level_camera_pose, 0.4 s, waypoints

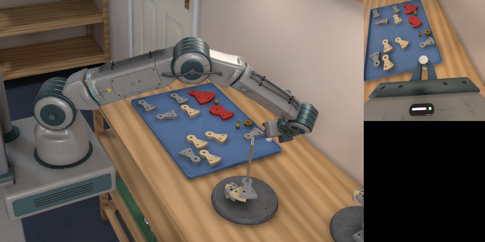R 312 899 1285, -20 71 68, 96 0 28, 12. Base. Camera 1024, 2 56 83, 100 -3 0
R578725571480571568596500528012 B500500500

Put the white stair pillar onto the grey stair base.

R575715533480571568596500528006
